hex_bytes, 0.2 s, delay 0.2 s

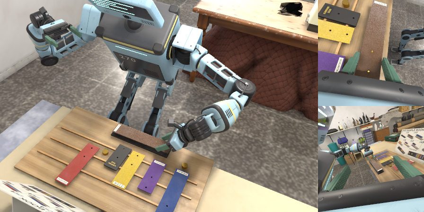R -341 643 1108, 74 7 -67, -67 4 -74, 110. L 90 918 789, -62 74 26, 40 1 92, 57. Camera 1723, 6 67 74, 100 -8 0

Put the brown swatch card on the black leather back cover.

8008007FF8008008000007DD802828800800800934
